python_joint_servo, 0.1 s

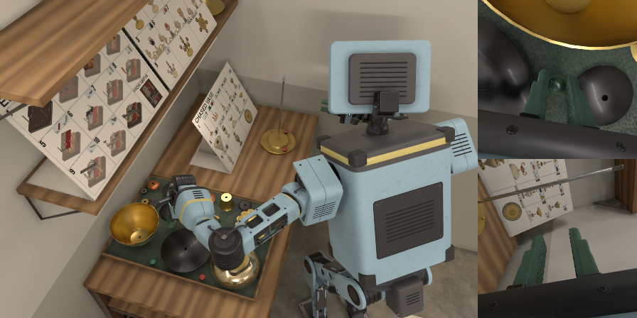R joints 65 33 -41 138 28 -45 -63, 477 -18 233, 63 78 -3, 2 3 100, 29. L joints 122 116 -100 110 66 -80 85, 256 698 48, 2 35 -94, 100 -3 0, 20. Torso joints 360. Base. Camera -591 700 1274, 64 -21 -74, -32 -95 -1
right.servo_j([1.136, 0.582, -0.711, 2.403, 0.483, -0.780, -1.091])
right.gripper.move(0.029)
left.servo_j([2.136, 2.025, -1.737, 1.915, 1.153, -1.404, 1.486])
left.gripper.move(0.020)
torso.move(0.360)
base.move(0.000, 0.000, 0.000)

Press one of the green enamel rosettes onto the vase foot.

left.servo_j([2.130, 2.037, -1.644, 1.943, 1.192, -1.483, 1.442])
left.gripper.move(0.000)
